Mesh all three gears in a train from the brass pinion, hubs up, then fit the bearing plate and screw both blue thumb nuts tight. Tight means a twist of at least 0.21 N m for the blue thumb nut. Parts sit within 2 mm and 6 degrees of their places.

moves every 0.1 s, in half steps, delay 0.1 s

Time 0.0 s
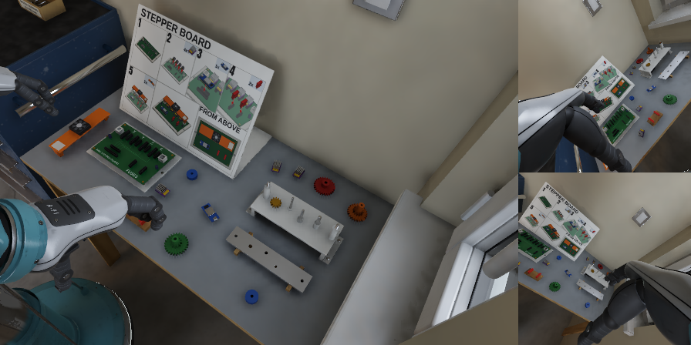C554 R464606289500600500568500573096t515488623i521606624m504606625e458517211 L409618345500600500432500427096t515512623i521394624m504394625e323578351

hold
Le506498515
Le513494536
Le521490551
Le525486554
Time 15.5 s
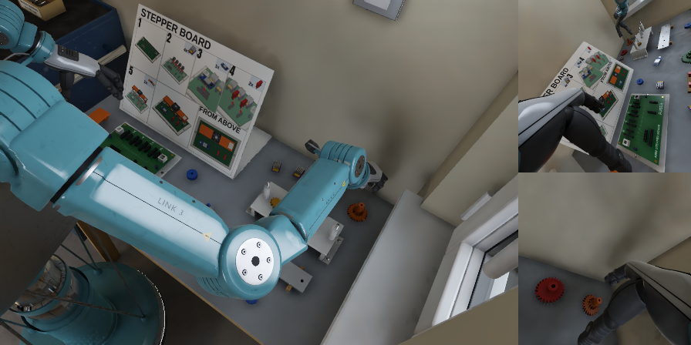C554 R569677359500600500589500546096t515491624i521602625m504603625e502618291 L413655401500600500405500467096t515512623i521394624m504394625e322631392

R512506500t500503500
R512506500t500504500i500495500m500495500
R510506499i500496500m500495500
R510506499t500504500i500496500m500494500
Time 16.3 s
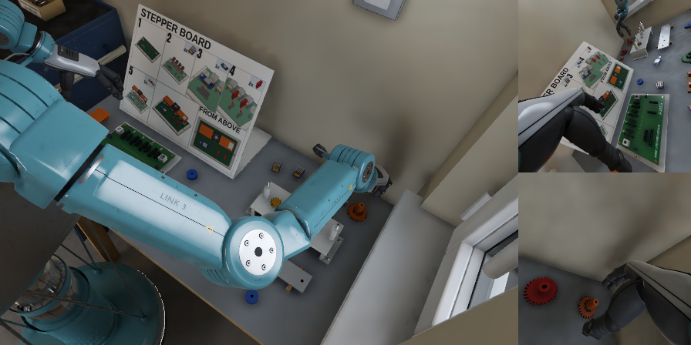C554 R573680358500600500589500546072t515503625i521590626m504590625e503618295 L413655401500600500405500467096t515512623i521394624m504394625e322631392

R508508499t500507500i500493500m500495500
R508508499t500504500i500491500m500495500
R508508499500502500500t500504500i500496500m500495500
R508508499t500503500i500497500m500495500
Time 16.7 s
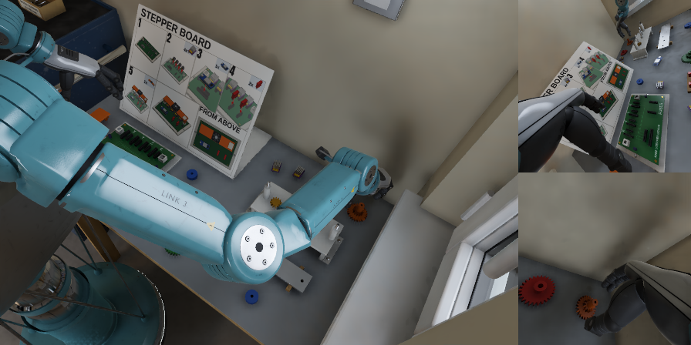C554 R575681358500600500589500546060t515509625i521582626m504584625e503618297 L413655401500600500405500467096t515512623i521394624m504394625e322631392

R506508499t500504500i500496500m500495500
R504510501t500504500m500495500
R504512501t500504500m500497500
R504512501t500504500
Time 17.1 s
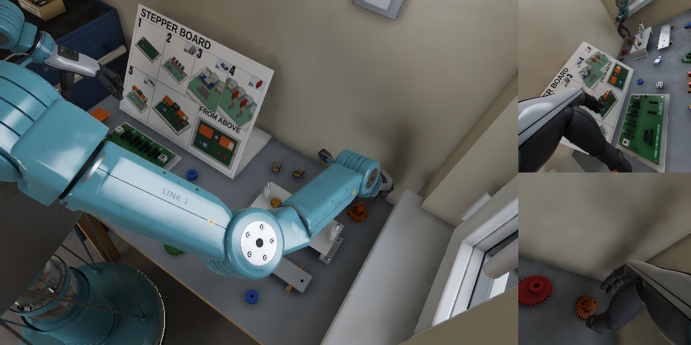C554 R576683358500600500589500545050t515513625i521578626m504578625e503618299 L413655401500600500405500467096t515512623i521394624m504394625e322631392

R504512499t500506499i500495499m500498499
R502512500t500503500i500498500m500498500
R500512500t500506499i500495499m500497499
R500510500t499500500i500501500m500499500
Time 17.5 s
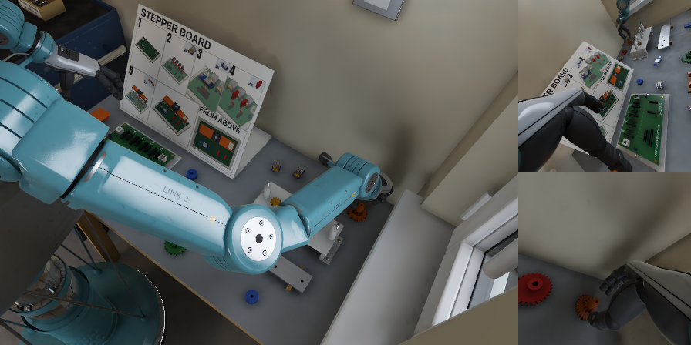C554 R577686358500600500589500545043t515518624i521575625m504576625e503619300 L413655401500600500405500467096t515512623i521394624m504394625e322631392

R500512500t500499500
R500512500m500501501
R500512500
R500512500
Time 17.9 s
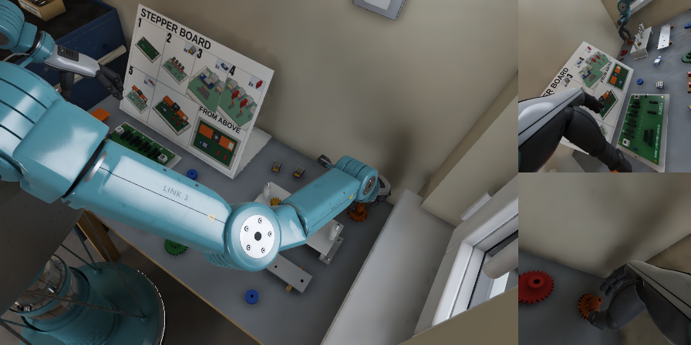C554 R577688358500600500589500545042t515518624i521576625m504576625e502620301 L413655401500600500405500467096t515512623i521394624m504394625e322631392

R500512502
R500510502
R500508500
hold
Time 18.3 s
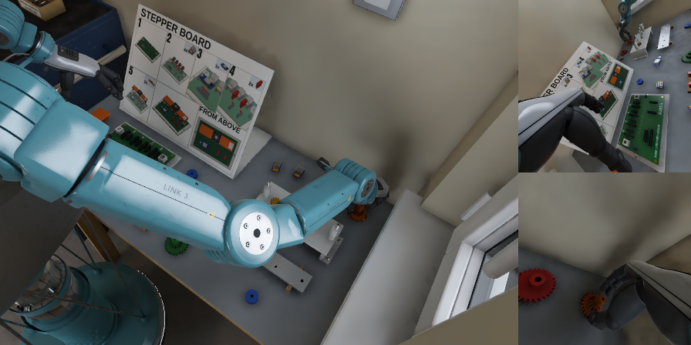C554 R577691358500600500589500545043t515518624i521576625m504576626e502620303 L413655401500600500405500467096t515512623i521394624m504394625e322631392

hold
R502502500t500501500i500499500m500498500
Rt500505500i500496500m500495500
R502502500m500495500
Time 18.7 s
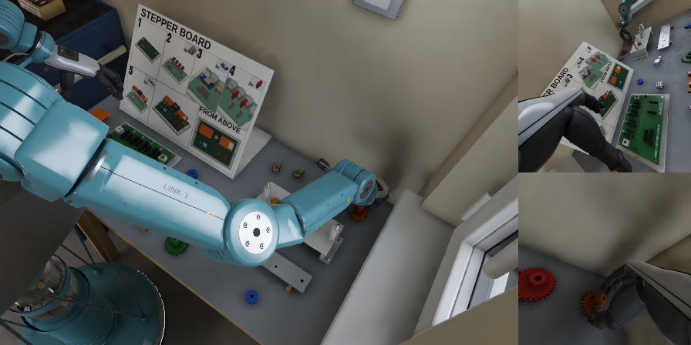C554 R577691358500600500589500545042t515518624i521575625m504575626e502620304 L413655401500600500405500467096t515512623i521394624m504394625e322631392

Rt500504500i500496500m500495500
Rt500504500i500496500m500495500
Ri500496500m500495500
Rt500503500i500496500m500495500
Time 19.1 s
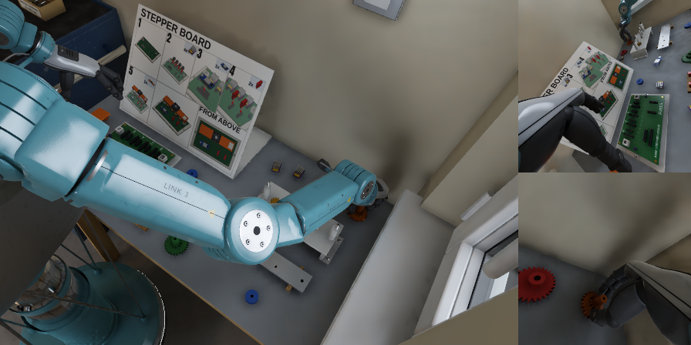C554 R577691358500600500589500545030t515524624i521570625m504568626e502620304 L413655401500600500405500467096t515512623i521394624m504394625e322631392

Rt500504500i500496500m500495500
Ri500496500m500494500
Rt500504500i500496500m500494500
Rt500504500i500496500m500494500
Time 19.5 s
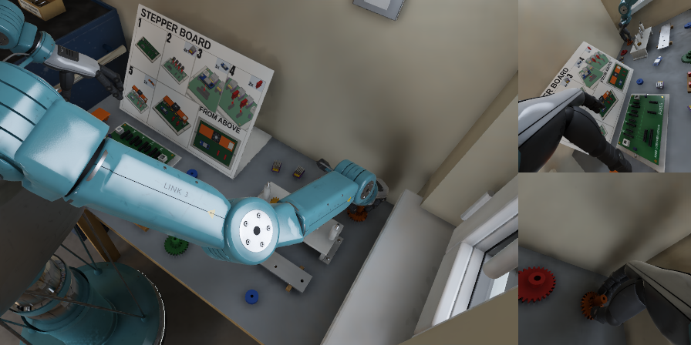C554 R577691358500600500589500545021t516528624i521565625m504562626e502620304 L413655401500600500405500467096t515512623i521394624m504394625e322631392

Rt499504500i500496500m500494500
Rt499504500i500495500m500494500
Rt500504500i500495500m500494499
Rt500504500i500495500m500495499
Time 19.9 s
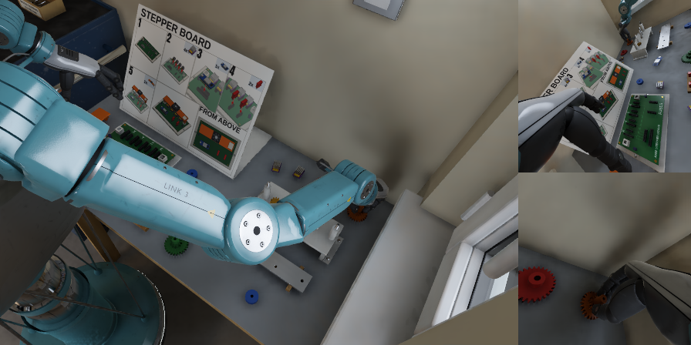C554 R577691358500600500589500545010t515532624i521560625m504554626e502620304 L413655401500600500405500467096t515512623i521394624m504394625e322631392

Rt500501500i500499500m500499500
Rt501510497i500494498m500497499
Rt502520493i499488495m500494497
Rt503526489i499484493m500492495
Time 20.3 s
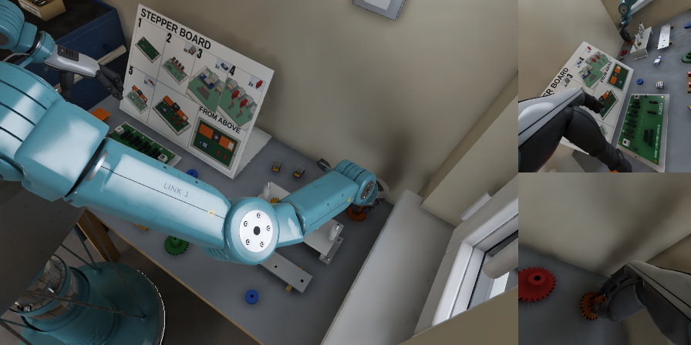C554 R577691358500600500589500545006t515534624i521558625m504552626e502620304 L413655401500600500405500467096t515512623i521394624m504394625e322631392

Rt502521492i499487494m500493496
R500498500t501517494i499488495
R500490500m501494497
R500478500
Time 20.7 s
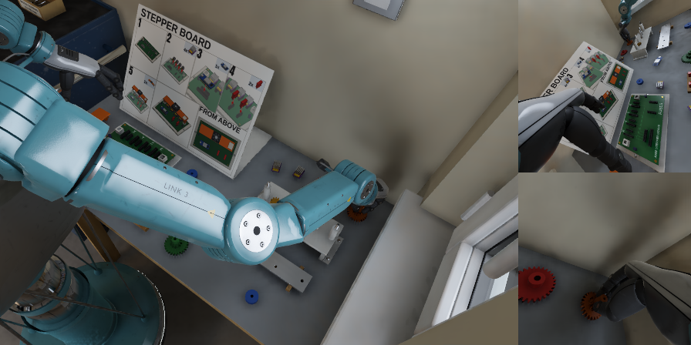C554 R577691358500600500589500545004t515535624i521557625m503551625e502620303 L413655401500600500405500467096t515512623i521394624m504394625e322631392

R496466501500498500500
R490458503500496500500
R477452503500494502500
R465450503500492502500
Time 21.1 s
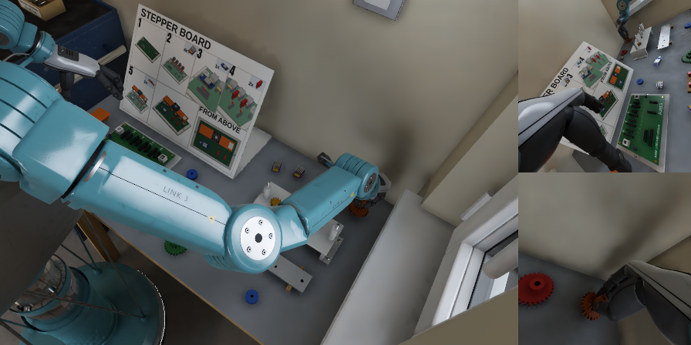C554 R576683359500600500588500547004t515535624i520557625m504552625e503618297 L413655401500600500405500467096t515512623i521394624m504394625e322631392

R459454504500492502500t501518493i500487495
R457456502500492500500t501521492i500485494m501493497
R458458500500490500500t501523491i499484494m501492497
R460460496500490502500t502524490i498483493m501491496
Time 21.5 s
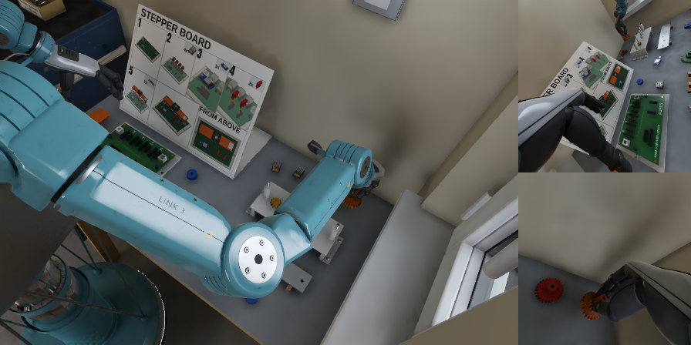C554 R567673359500600500585500552004t515536624i522557625m504552625e503615287 L413655401500600500405500467096t515512623i521394624m504394625e322631392

R458462496500490502500
R456464494500488502500
R452466493500486500500
R453468491500488500500
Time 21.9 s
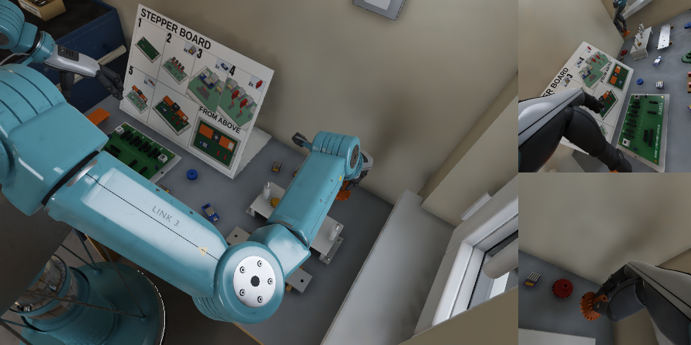C554 R558665358500600500581500559004t515536624i521557625m505552626e502612279 L413655401500600500405500467096t515512623i521394624m504394625e322631392

R455474489500490502500
R461478490500492502500
R471484492500494500500
R480490495500496500500
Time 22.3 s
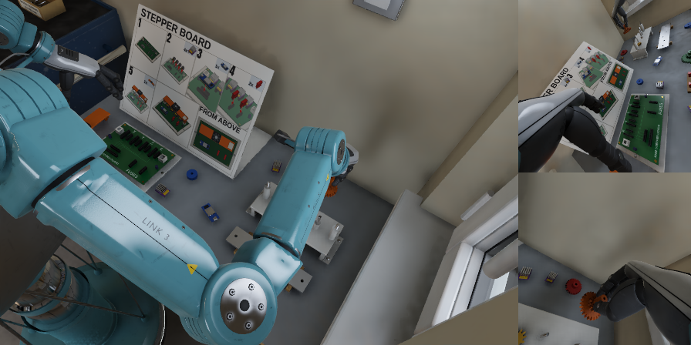C554 R549660356500600500576500565004t515536624i521557625m505552626e499612274 L413655401500600500405500467096t515512623i521394624m504394625e322631392

R490494499
R496498499500498502500
hold
hold
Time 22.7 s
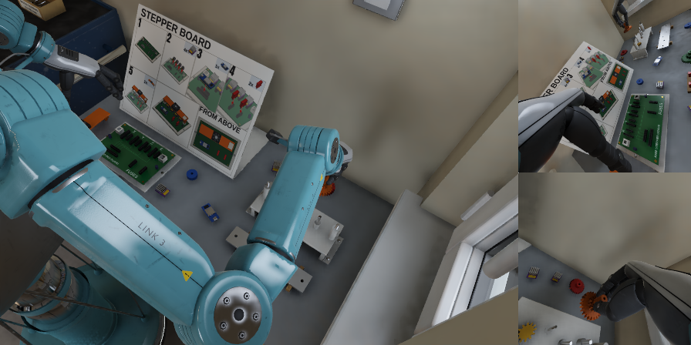C554 R547659356500600500575500566004t515536624i521557625m505552626e498612273 L413655401500600500405500467096t515512623i521394624m504394625e322631392

R496502499500498498500
R490504499501496496500
R482504497501494496500
R477504495501492496500
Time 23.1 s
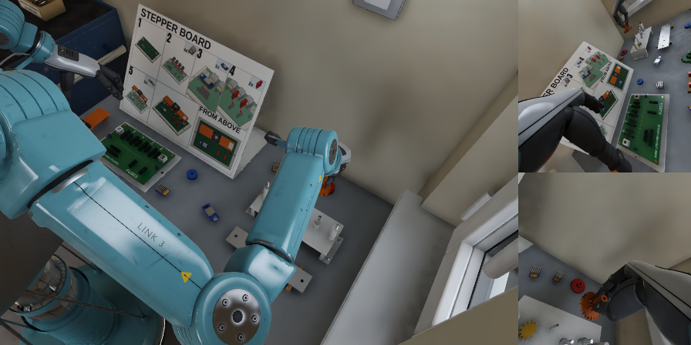C554 R545659355501600500574499567004t515536624i521557625m505552626e497612272 L413655401500600500405500467096t515512623i521394624m504394625e322631392

R473506494501490494500
R473508494503490492500
R477506493503490494500
R481504493501492496500
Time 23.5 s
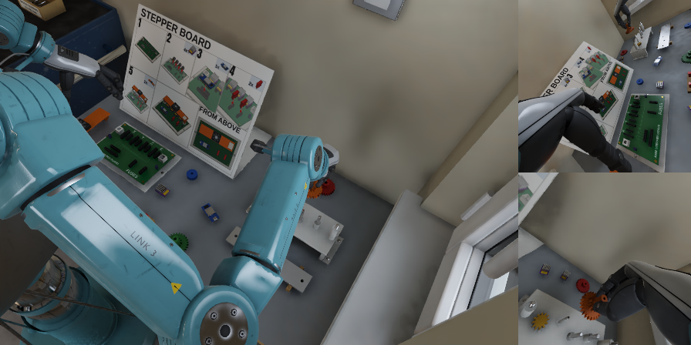C554 R540661354506600502569494572004t515536624i521557625m505552626e493614267 L413655401500600500405500467096t515512623i521394624m504394625e322631392

R486504496501494496500
R490504497500496498500
R494504497
hold
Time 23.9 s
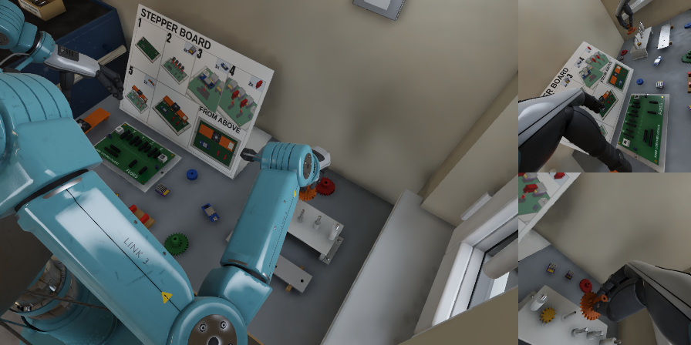C554 R537661353508600503566493575004t515536624i521557625m505552626e491614266 L413655401500600500405500467096t515512623i521394624m504394625e322631392

hold
hold
R498500500t502523491m500490494
R494502499
R492504499
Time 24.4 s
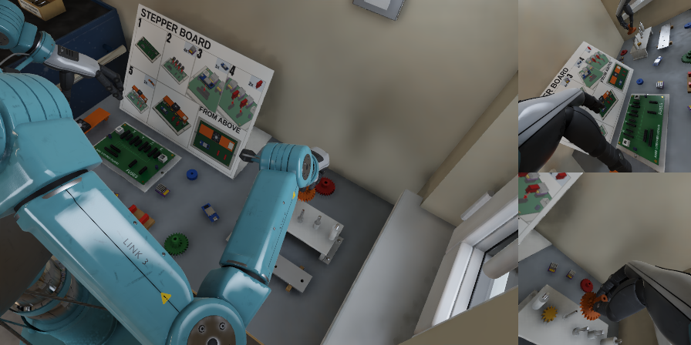C554 R537662353508600503566493575003t515536624i521557625m504551625e491615266 L413655401500600500405500467096t515512623i521394624m504394625e322631392

R490504499
R488504498
R488504498
R488504496t501516494i499487495m502494497
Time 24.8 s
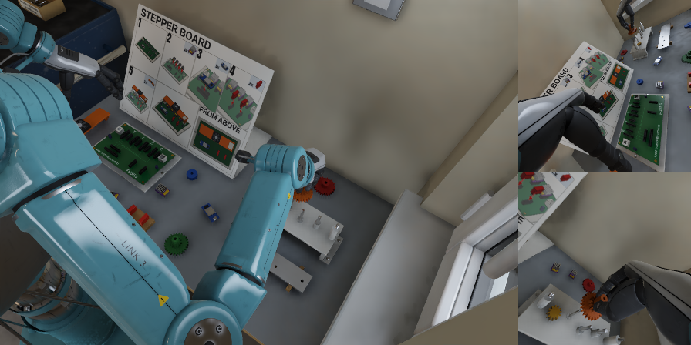C554 R535662353508600503566493575003t515536624i521557625m503550625e490616265 L413655401500600500405500467096t515512623i521394624m504394625e322631392

R490504497m501495497
R490506499t500516494
R490506499
R492506499
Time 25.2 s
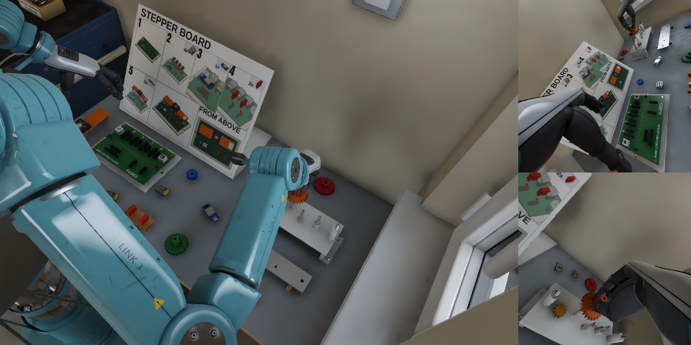C554 R533664352508600503566493575003t515536624i521557625m503551625e488616264 L413655401500600500405500467096t515512623i521394624m504394625e322631392

R494506499
R496506499
R498506500t501517494i499486494m501494497
R500506500t501518494
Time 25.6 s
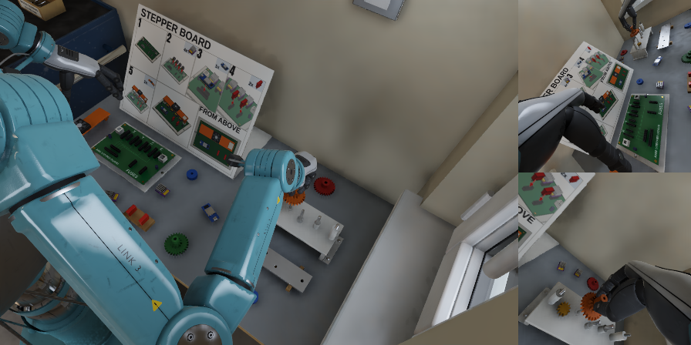C554 R531665352508600503566493575003t515536624i521557625m503551625e487617264 L413655401500600500405500467096t515512623i521394624m504394625e322631392

R500506500t501518493i499485494m502493497
R500504500t501519493
R500504500
R500504500t501520493
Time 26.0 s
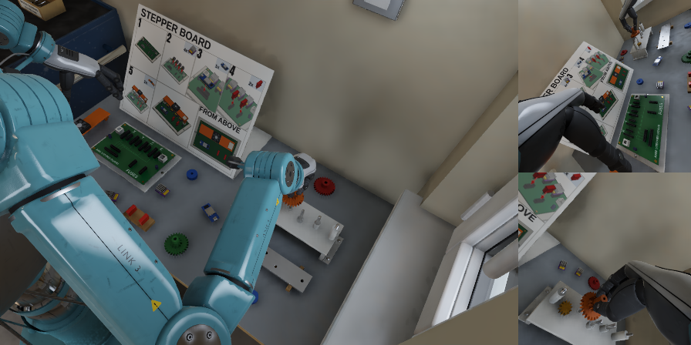C554 R531666352508600502566493575004t515535624i521557625m505552626e487617264 L413655401500600500405500467096t515512623i521394624m504394625e322631392

R500504500t501520492
R500504500t501521492i499484494
R500506500i499484493
R500508500t501523491i499483493m500491495
R500500500t501524490i499483492
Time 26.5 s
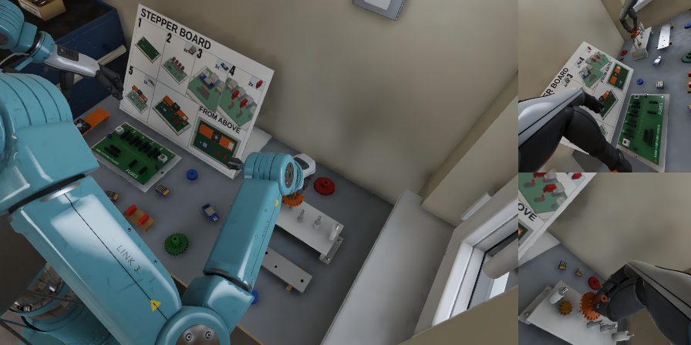C554 R531667352508600503566493575004t515535624i521557625m505552626e487618264 L413655401500600500405500467096t515512623i521394624m504394625e322631392

hold
hold
hold
hold
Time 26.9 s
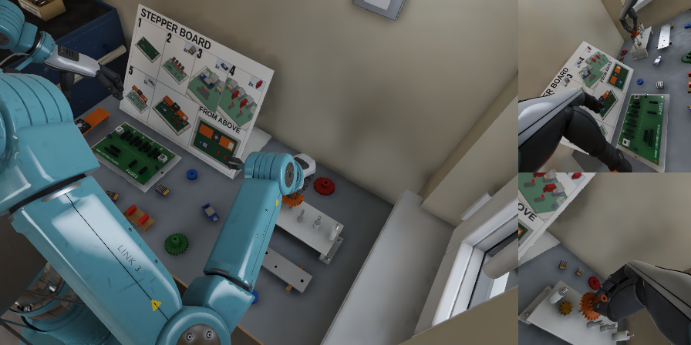C554 R531666352508600502566493575003t515536624i522556625m505551625e487618264 L413655401500600500405500467096t515512623i521394624m504394625e322631392

hold
hold
R502498498
R504498499
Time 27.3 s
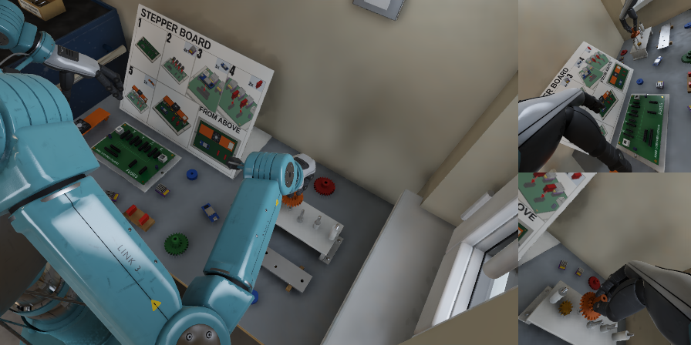C554 R531666352508600503566493575003t515536624i522556625m505551625e487618264 L413655401500600500405500467096t515512623i521394624m504394625e322631392

hold
R502500500
R502500500
R502502500
hold
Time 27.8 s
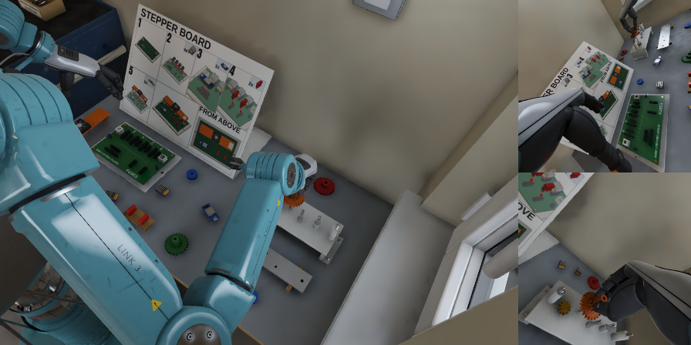C554 R532666352508600503566493575003t515536624i522556625m505551625e487617264 L413655401500600500405500467096t515512623i521394624m504394625e322631392

R500502500
R500502500
R500504500
R500504500
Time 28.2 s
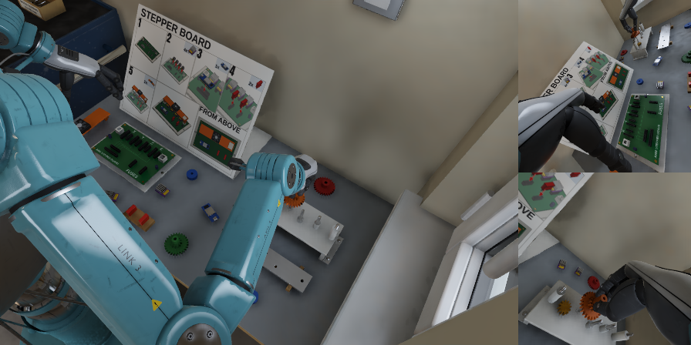C554 R532667352508600503566493575003t515536624i522556625m505551625e487618264 L413655401500600500405500467096t515512623i521394624m504394625e322631392

R500504500
R500504500
R500506500
R500508500
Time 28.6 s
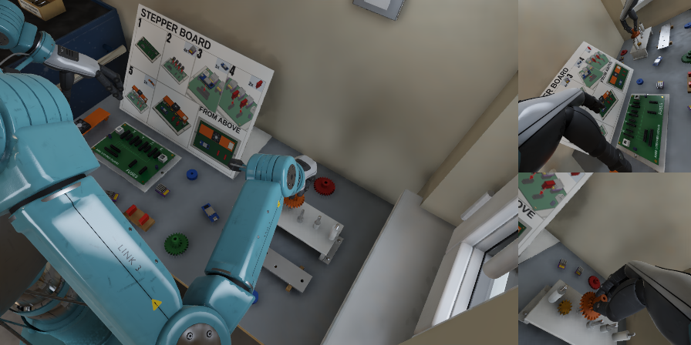C554 R532668352508600503566493575003t515536624i522556625m505551625e487618265 L413655401500600500405500467096t515512623i521394624m504394625e322631392

R500508500
R500508500
R498510502
R498510502
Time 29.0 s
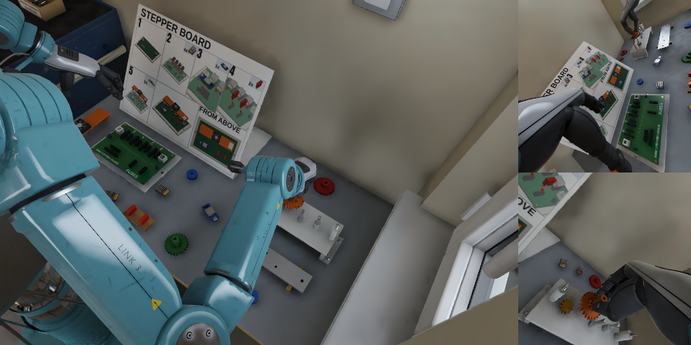C554 R532669352508600502566493575003t515536624i522556625m505551625e486618265 L413655401500600500405500467096t515512623i521394624m504394625e322631392

R500510500
R500512500
R500512500
R500512500
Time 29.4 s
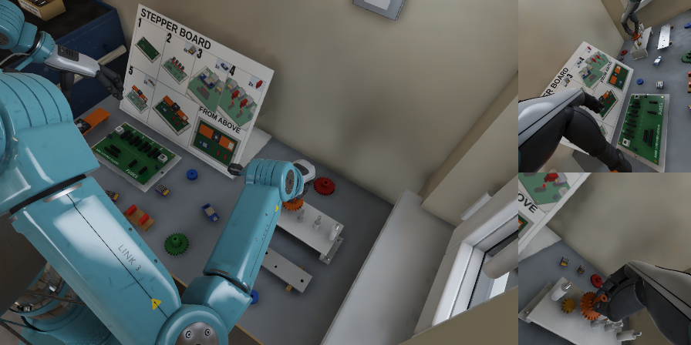C554 R532672352508600502566493575003t515536624i522556625m505551625e486620265 L413655401500600500405500467096t515512623i521394624m504394625e322631392

R500510500
R500508500
R500508498
R500508500
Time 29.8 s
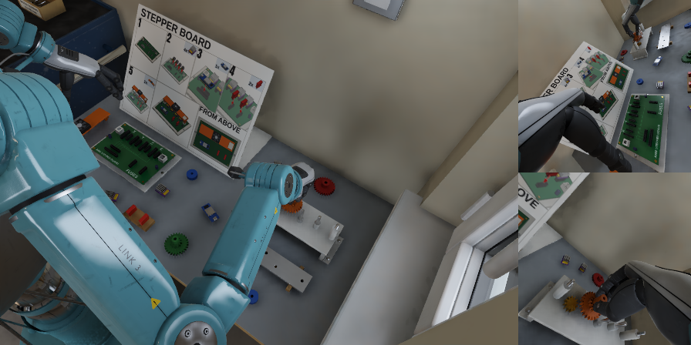C554 R532674352508600503566493575003t515536624i522556625m505551625e485620266 L413655401500600500405500467096t515512623i521394624m504394625e322631392

R500508500t502523490i498483492
R500508500
R500506500
R500506500
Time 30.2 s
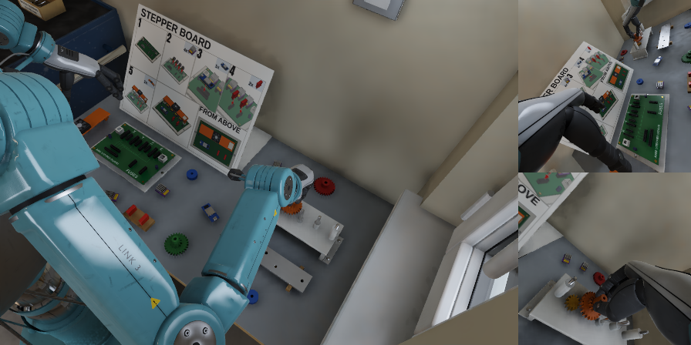C554 R532676352508600502566493575003t515536624i522557625m505551625e485621266 L413655401500600500405500467096t515512623i521394624m504394625e322631392

R500506500
R500506500
R500506500
R500506500
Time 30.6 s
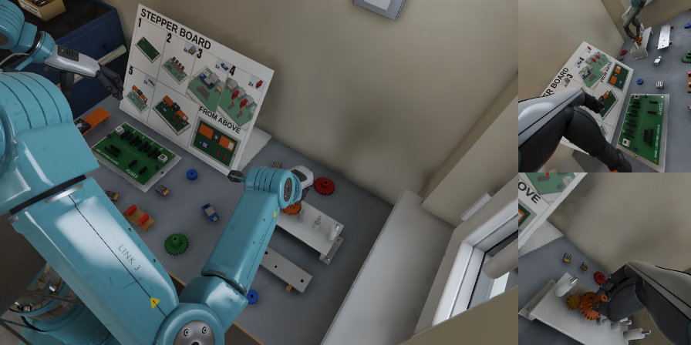C554 R532677352508600503566493575003t515536624i522557625m505551625e485621266 L413655401500600500405500467096t515512623i521394624m504394625e322631392

R500506500
R498506498
R498506498
R500506500
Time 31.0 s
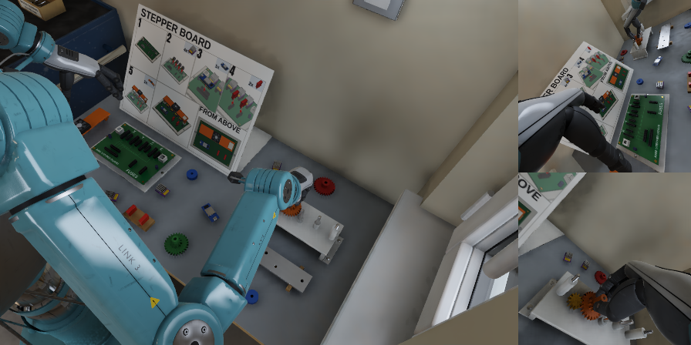C554 R532678352508600503566493575003t516536623i522557625m505551625e484622266 L413655401500600500405500467096t515512623i521394624m504394625e322631392

R500504500
hold
hold
Rt502518494i498485494m500493497
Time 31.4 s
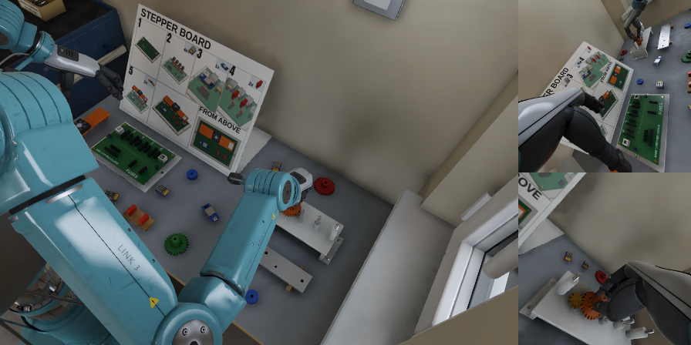C554 R532678352508600503566493575003t516536623i522557625m505551625e484622266 L413655401500600500405500467096t515512623i521394624m504394625e322631392

Rt500507498i499494498m500497499
Rt500499500i500501500m500501500
Ri500501500
Rt500499500i500502500m500502500
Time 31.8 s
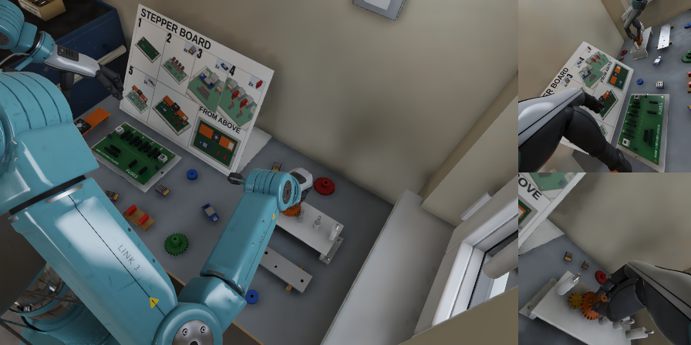C554 R532678352508600503566493575006t516534624i522559625m504552626e484622266 L413655401500600500405500467096t515512623i521394624m504394625e322631392

Rt500498500i500502500m500502500
Rt500495500i500505500m501506500
Rt500489500i499511500m501513499
Rt500487500i499513500m500520499
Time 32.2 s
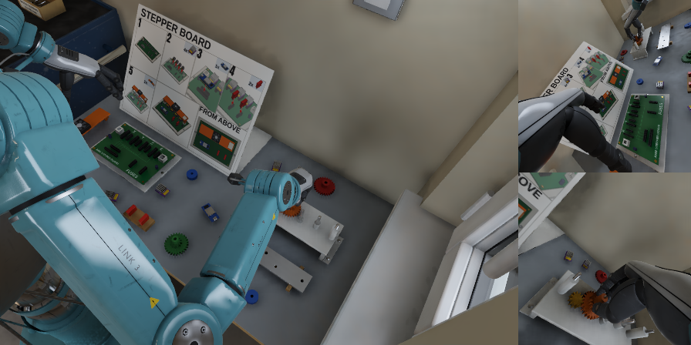C554 R532679352508600502566493575014t516531624i522563625m505557625e484622266 L413655401500600500405500467096t515512623i521394624m504394625e322631392

Rt499492500i499508500m499515500
Rm499507501
R500500500
Rt500499500i500501500m500501500
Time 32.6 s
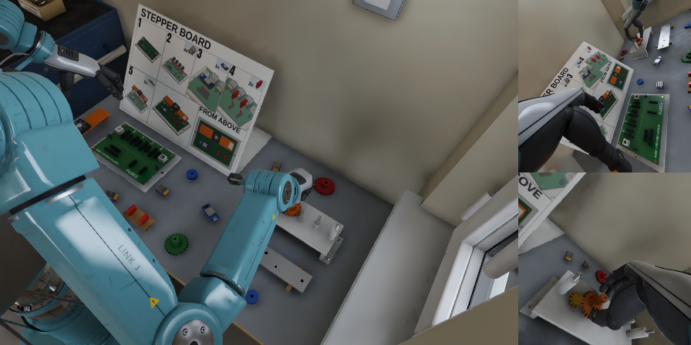C554 R532679352508600503566493575037t515521624i521573626m504573626e484622266 L413655401500600500405500467096t515512623i521394624m504394625e322631392

R500494500
R500484500t500498501i500502500m500502500
R500474500
R500468500t500497500i500502500m500502500
R498464500500498502500t500497500i500502500m500502500
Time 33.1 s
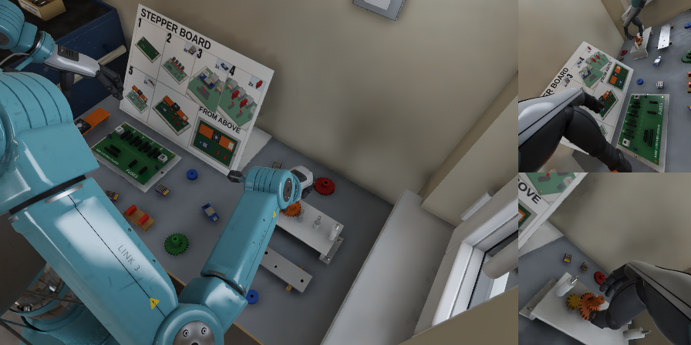C554 R532676352508600503566493575041t515519625i521575626m504575625e485621266 L413655401500600500405500467096t515512623i521394624m504394625e322631392

R496464499497496506500t500499500i500501500m500501500
R494466497497494508500t500497500i500503500m500503500
R491472495497494508500t500499500i500502500m500502500
R491480493497496508500t500497500i500503500m500503500
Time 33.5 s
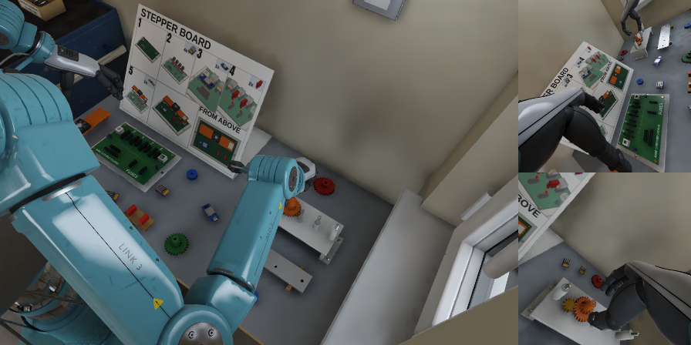C554 R531667352504600501563497577046t515516625i521577626m504578625e488615264 L413655401500600500405500467096t515512623i521394624m504394625e322631392

R493486495497498506500
hold
hold
hold
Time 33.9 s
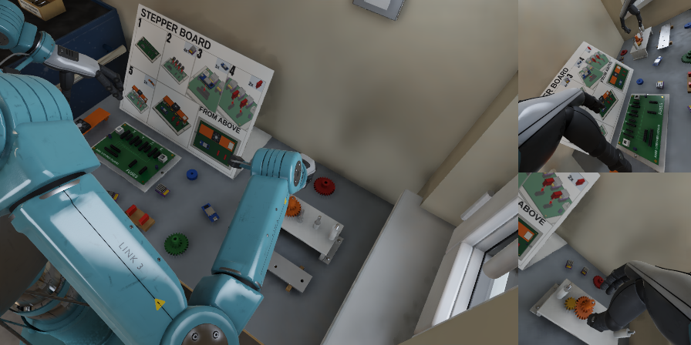C554 R529665351501600500562500578050t515514625i521579626m504580625e489614263 L413655401500600500405500467096t515512623i521394624m504394625e322631392

R487500492500498500500
R474502484500494500500
R459502476500492502500
R448502470500492502500
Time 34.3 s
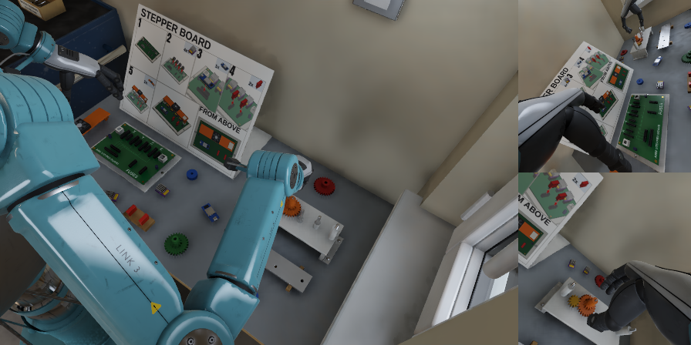C554 R526665349501600500560500580050t515514625i521579626m504580625e486614260 L413655401500600500405500467096t515512623i521394624m504394625e322631392

R440504469500490500500
R438508469500488500500
R436510471500488502500
R435512474500488502500
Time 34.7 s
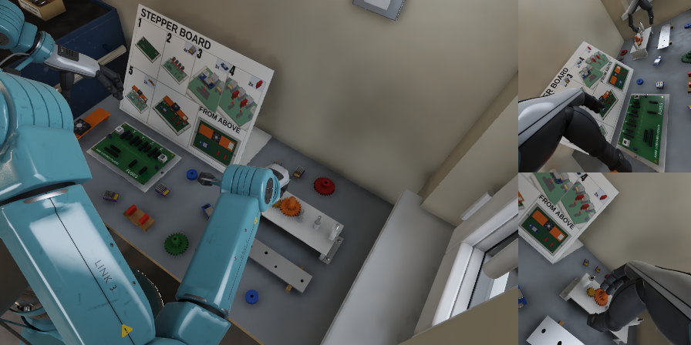C554 R513666342500600500554500584050t515514625i521579626m504580625e477612252 L413655401500600500405500467096t515512623i521394624m504394625e322631392

R435514476502490502500
R433516476500492500500e443502474
R430520480500492500500e432512480
R430524484500490500500
